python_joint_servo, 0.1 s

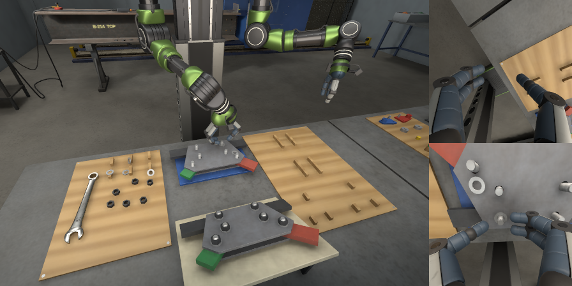R joints -21 -4 88 39 -73 100, 404 -28 52, 0 0 -100, 4 -100 0, 32, tips 0 -27 130, 12 22 131, -12 22 130. L joints 52 -6 108 40 -97 101, 349 452 164, -1 0 -100, 83 -56 0, 55, tips 0 37 146, 12 -35 146, -12 -36 146. Torso joints 843. Base. Camera 969 -243 537, -74 24 -63, 28 96 4
right.servo_j([-0.360, -0.071, 1.528, 0.688, -1.273, 1.746])
right.gripper.move(0.032)
right.move_thumb(0.000, -0.027, 0.130)
right.move_index(0.012, 0.022, 0.131)
right.move_middle(-0.012, 0.022, 0.130)
left.servo_j([0.910, -0.099, 1.885, 0.700, -1.700, 1.757])
left.gripper.move(0.055)
left.move_thumb(0.000, 0.037, 0.146)
left.move_index(0.012, -0.035, 0.146)
left.move_middle(-0.012, -0.036, 0.146)
torso.move(0.843)
base.move(0.000, 0.000, 0.000)

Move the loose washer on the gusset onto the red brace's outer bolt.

right.servo_j([-0.352, -0.018, 1.528, 0.698, -1.483, 1.575])
right.gripper.move(0.030)
right.move_thumb(0.000, -0.025, 0.130)
right.move_index(0.012, 0.023, 0.131)
right.move_middle(-0.012, 0.023, 0.130)
left.servo_j([0.910, -0.099, 1.884, 0.700, -1.699, 1.757])
